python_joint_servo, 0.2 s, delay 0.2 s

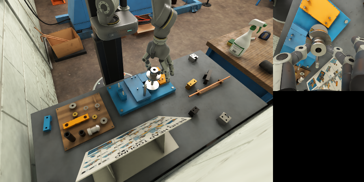R joints -49 27 -47 116 10 55 -58, 532 69 181, 2 -2 -100, 85 52 1, 37, tips 0 -31 176, 30 94 177, 0 29 178, -30 95 176. Torso joints 831. Base. Camera 967 -287 729, -51 29 -81, 47 88 2
arm.servo_j([-0.854, 0.465, -0.827, 2.019, 0.180, 0.960, -1.017])
arm.gripper.move(0.037)
arm.move_thumb(0.000, -0.031, 0.176)
arm.move_index(0.030, 0.094, 0.177)
arm.move_middle(0.000, 0.029, 0.178)
arm.move_ring(-0.030, 0.095, 0.176)
torso.move(0.831)
base.move(0.000, 0.000, 0.000)

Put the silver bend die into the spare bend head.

arm.servo_j([-0.802, 0.520, -0.767, 2.040, 0.262, 0.876, -1.046])
arm.gripper.move(0.022)
arm.move_thumb(0.000, -0.006, 0.166)
arm.move_index(0.030, 0.095, 0.176)
arm.move_middle(0.000, -0.011, 0.160)
base.move(0.000, 0.000, 0.001)
